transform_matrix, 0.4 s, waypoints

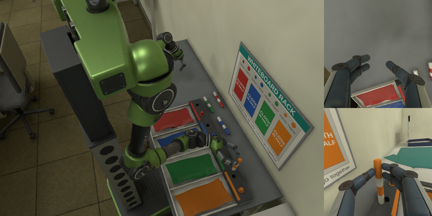R 401 -377 168, 29 -95 -8, -96 -29 -3, 12, tips 0 -14 145, 12 15 146, -12 15 146. L 486 339 137, 0 0 -100, 76 -65 0, 35, tips 0 27 146, 12 -26 147, -12 -25 146. Base. Camera -95 -694 1227, 25 57 -78, 88 -46 -6
right matrix: -0.008 -0.956 0.292 0.401 -0.084 -0.290 -0.953 -0.377 0.996 -0.032 -0.078 0.168; gripper: 0.012; thumb: 0.000 -0.014 0.145; index: 0.012 0.015 0.146; middle: -0.012 0.015 0.146
left matrix: 0.651 0.759 -0.002 0.486 0.759 -0.651 -0.004 0.339 -0.004 0.001 -1.000 0.137; gripper: 0.035; thumb: 0.000 0.027 0.146; index: 0.012 -0.026 0.147; middle: -0.012 -0.025 0.146
base: 0.000 0.000 0.000

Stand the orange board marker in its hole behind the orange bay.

right matrix: 0.005 -0.954 0.300 0.392 -0.006 -0.300 -0.954 -0.390 1.000 0.003 -0.007 0.158; gripper: 0.000; thumb: 0.000 -0.004 0.141; index: 0.012 0.007 0.143; middle: -0.012 0.007 0.143
left matrix: 0.652 0.758 -0.002 0.486 0.758 -0.652 -0.005 0.339 -0.005 0.002 -1.000 0.138; middle: -0.012 -0.026 0.146
